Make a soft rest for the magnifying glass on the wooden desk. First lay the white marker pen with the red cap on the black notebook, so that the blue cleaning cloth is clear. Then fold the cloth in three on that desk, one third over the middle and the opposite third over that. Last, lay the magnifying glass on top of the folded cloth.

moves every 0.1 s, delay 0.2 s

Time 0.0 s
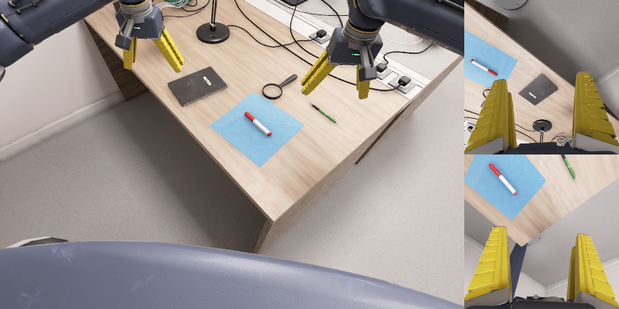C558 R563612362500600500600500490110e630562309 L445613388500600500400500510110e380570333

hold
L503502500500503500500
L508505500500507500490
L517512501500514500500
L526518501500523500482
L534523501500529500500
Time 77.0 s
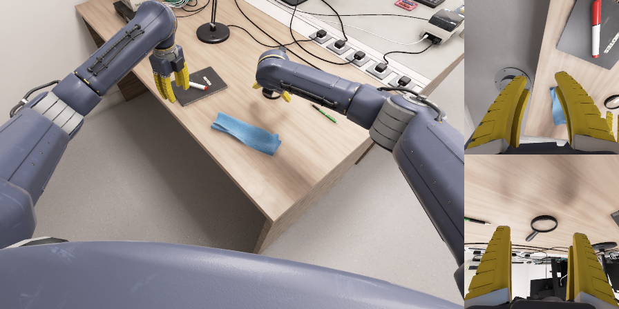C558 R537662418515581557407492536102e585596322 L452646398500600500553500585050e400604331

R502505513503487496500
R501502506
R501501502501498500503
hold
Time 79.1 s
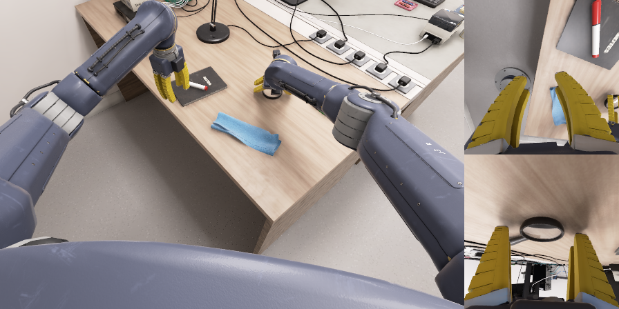C558 R540677435505581558400500509105e566597325 L452646398500600500553500585050e400604331

hold
R500500500500500500463
hold
hold
hold
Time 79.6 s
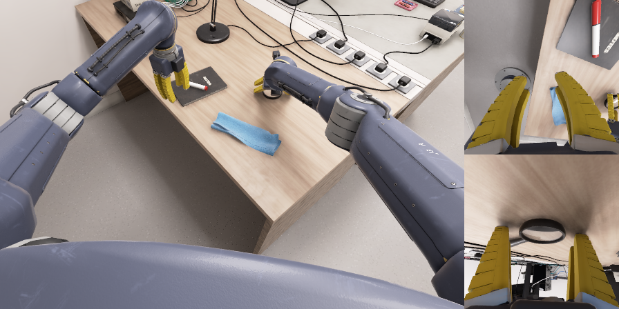C558 R540678436505581559400500509105e562598325 L452646398500600500553500585050e400604331

hold
hold
hold
hold
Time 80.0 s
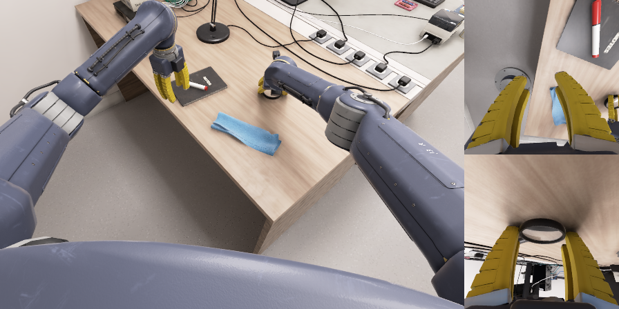C558 R540678436505581559400500509079e562598325 L452646398500600500553500585050e400604331

hold
hold
R500493500 L495498500
R499484499 L488496500
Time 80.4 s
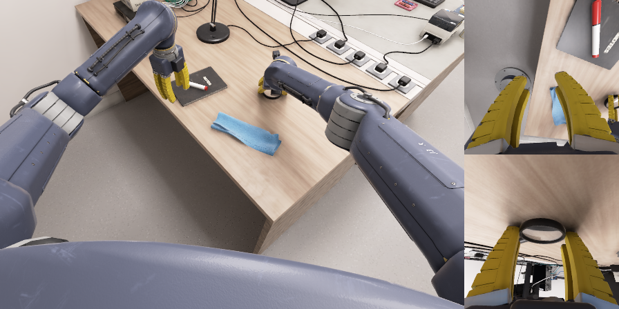C558 R540678436505581559400500509078e562598325 L452646398500600500553500585050e400604331

R497469496 L477493499
R493461490500502500500 L467491499
R484467479499512500500 L464490499
R476479469499523500500e496503499 L465490499
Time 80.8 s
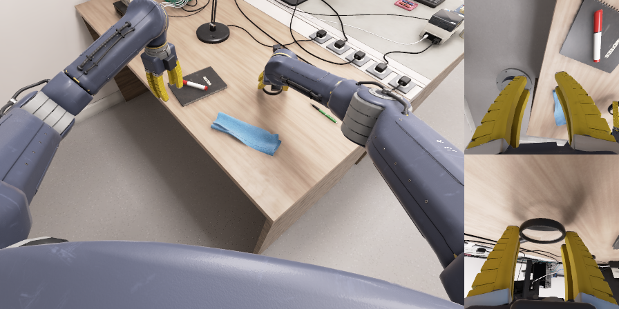C558 R539669434506581559400500510078e570595326 L444644397500600500553500585050e396603330

R470489463500529500500 L472492500
R468496459500530499500 L482495500
R466500456500529499500 L493498500
R465500456500529499500
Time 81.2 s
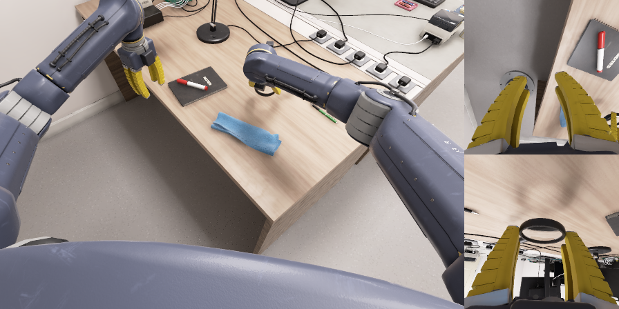C558 R529661420524581554409499542078e573595325 L432640397500600500553500585050e386599326

R466501455499529499500
R465501455499529499500
R467503457499530499500e448506492
R469508460499530499500e447502491
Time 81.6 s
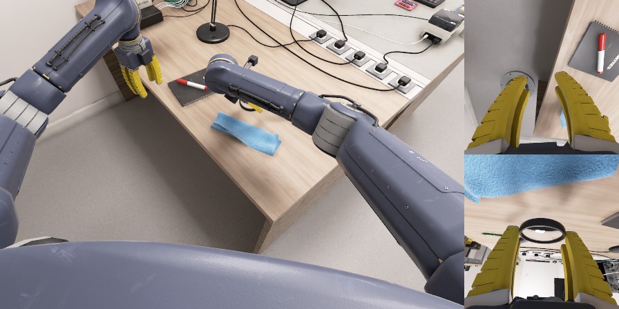C558 R515661401544581539434499575078e556602323 L430640397500600500553500585050e385599326

R477519471499520499500
R486529483
R495527493500502500500
R498520497
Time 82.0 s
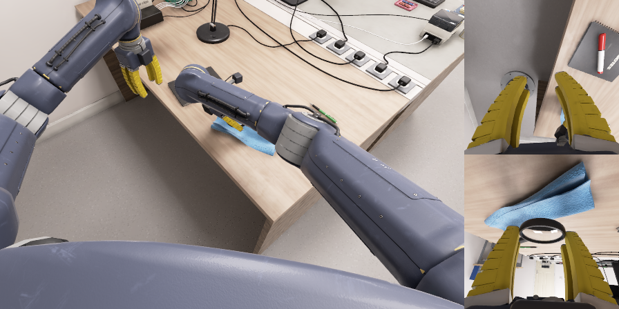C558 R504666387555581521463500593078e537605319 L430640397500600500553500585050e385599326

R499514500
R500511500
R500506500
hold
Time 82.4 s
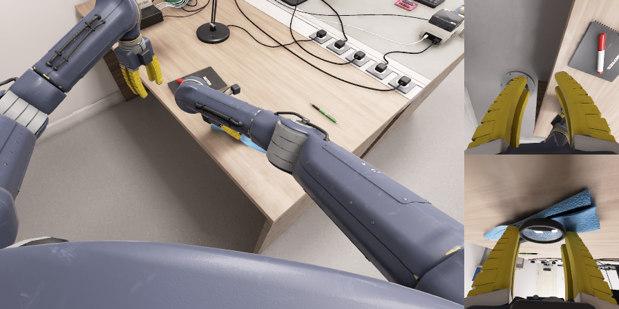C558 R503675386555581521464500593078e532607317 L430640397500600500553500585050e385599326

hold
hold
hold
hold
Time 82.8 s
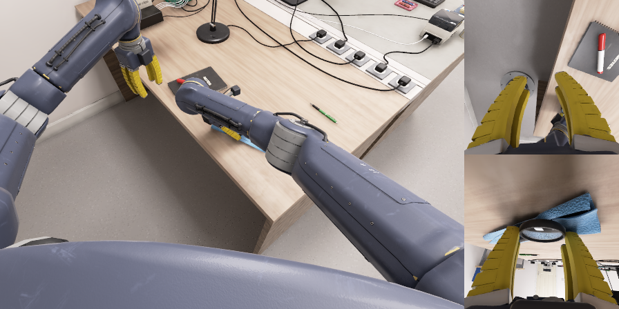C558 R503676386555581521464500593078e531607316 L430640397500600500553500585050e385599326

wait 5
R500499500500500500510
R500498500500500500522
hold
hold
hold
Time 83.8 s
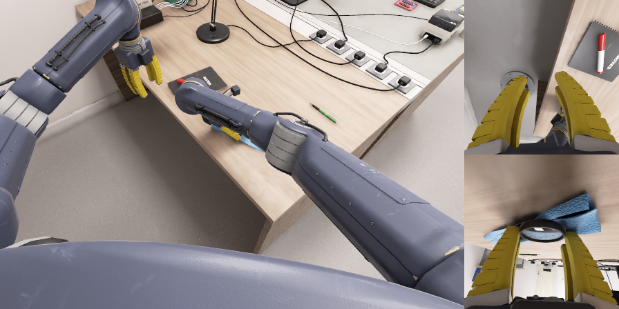C558 R503675386555581521464500593078e531607316 L430640397500600500553500585050e385599326

hold
hold
R500499500
R500494500
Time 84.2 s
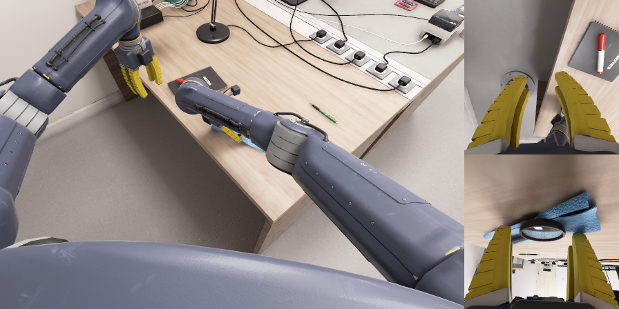C558 R503675386555581521464500593100e532607316 L430640397500600500553500585050e385599326

R500486500
R500474500
R502463499
R509458495499500502500e527499507
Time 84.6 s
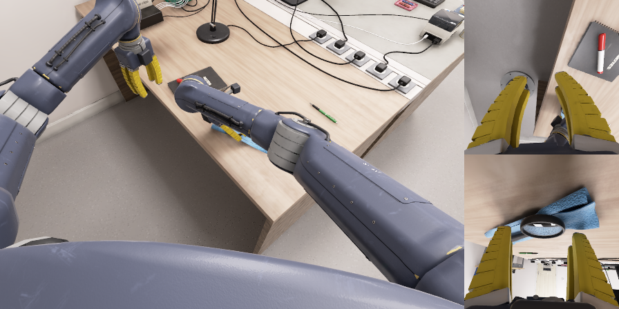C558 R503672386555581521464500593100e533607317 L430640397500600500553500585050e385599326

R518459490499500504500e540497509
R529466485497500506500e557488513
R536475480496500508500e569475517
R541480478495501510500e575465515
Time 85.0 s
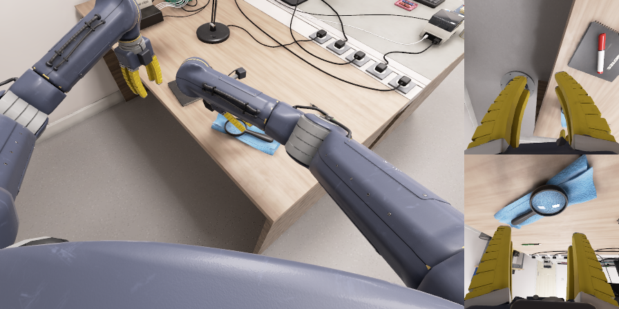C558 R507655384552583521463499593100e545606320 L430640397500600500553500585050e385599326

R541483476494502510500e572461510
R541485475493501510500e567466502
R541485475494501510500e563479492
R539486477494501510500e556490486
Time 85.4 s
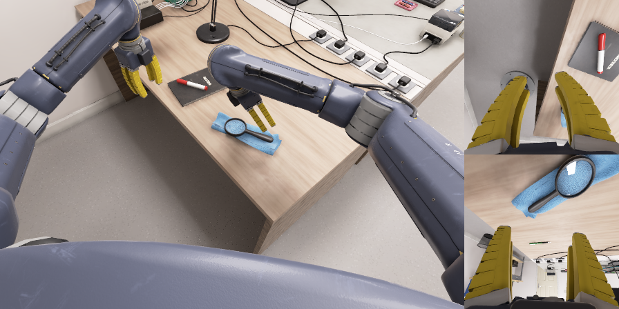C558 R523646375540590518463498593100e576594325 L430640397500600500553500585050e385599326

R535487479495501509500e548495483
R526491485496501507500 L499500500
R515495490497500504500
R507498495
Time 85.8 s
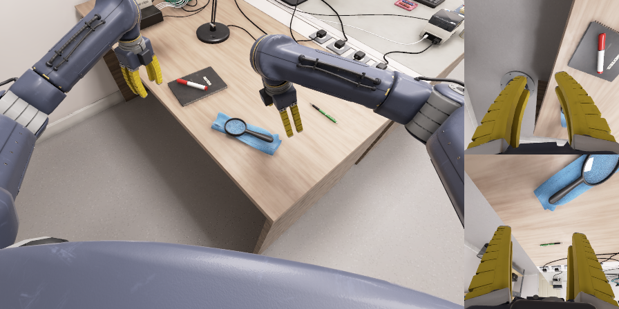C558 R539639365527596512464498593100e601588320 L430640397500600500553500585050e385599326

hold
R500500500499501500500
hold
R500500500
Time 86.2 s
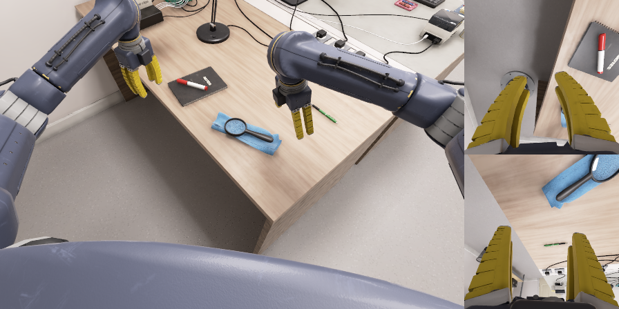C558 R544638362523597510464499593100e607588318 L430640397500600500553500585050e385599326

hold
hold
hold
hold
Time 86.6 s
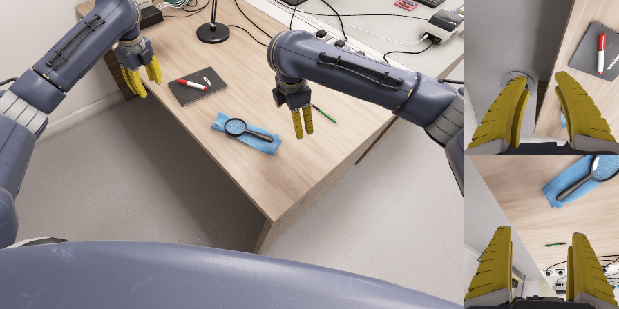C558 R543638362523597509464500593100e606588318 L430640397500600500553500585050e385598326

hold
hold
hold
hold
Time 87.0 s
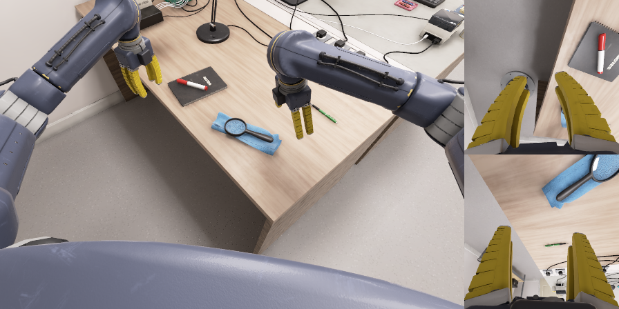C558 R543638362523597509464500593100e606588318 L430640397500600500553500585050e385598326

hold
hold
hold
hold
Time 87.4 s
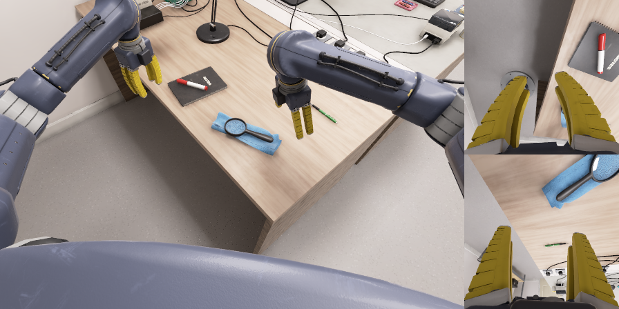C558 R543638362523597509464500593100e606588318 L430640397500600500553500585050e385598326

done
